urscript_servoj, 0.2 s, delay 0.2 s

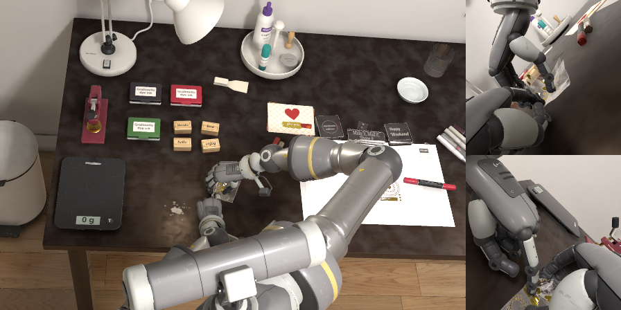R joints 97 89 -111 104 -43 19 107, 523 -383 775, 11 10 -99, 73 66 15, 23, tips 13 22 104, 17 58 105, 3 57 105, -11 57 103, -23 59 92. L joints 64 -13 -89 78 -9 -56 59, 496 -328 749, 29 -21 -93, -65 67 -35, 0, tips 27 -65 80, 25 -93 102, 5 -33 54, -8 -32 50, -18 -32 46. Torso joints 167. Camera -20 426 2360, 31 -48 -82, -72 -68 12
servoj([1.6952, 1.5541, -1.9288, 1.8231, -0.7507, 0.3354, 1.8616]) # right
rq_move(181) # right
set_thumb([0.013, 0.022, 0.104]) # right
set_index([0.017, 0.058, 0.105]) # right
set_middle([0.003, 0.057, 0.105]) # right
set_ring([-0.011, 0.057, 0.103]) # right
set_little([-0.023, 0.059, 0.092]) # right
servoj([1.1196, -0.2298, -1.5618, 1.3629, -0.1565, -0.9834, 1.0268]) # left
rq_move(255) # left
set_thumb([0.027, -0.065, 0.080]) # left
set_index([0.025, -0.093, 0.102]) # left
set_middle([0.005, -0.033, 0.054]) # left
set_ring([-0.008, -0.032, 0.050]) # left
set_little([-0.018, -0.032, 0.046]) # left
set_torso([0.167])

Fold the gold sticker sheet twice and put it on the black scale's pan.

servoj([1.7158, 1.5377, -1.9308, 1.8250, -0.9514, 0.3618, 2.0648]) # right
rq_move(189) # right
set_thumb([0.012, 0.022, 0.104]) # right
set_index([0.017, 0.053, 0.104]) # right
servoj([1.1100, -0.3271, -1.6243, 1.2880, -0.2800, -1.1818, 0.9920]) # left
set_thumb([0.027, -0.066, 0.079]) # left
set_index([0.022, -0.086, 0.104]) # left
set_middle([0.004, -0.033, 0.054]) # left
set_ring([-0.008, -0.032, 0.049]) # left
set_little([-0.019, -0.031, 0.046]) # left
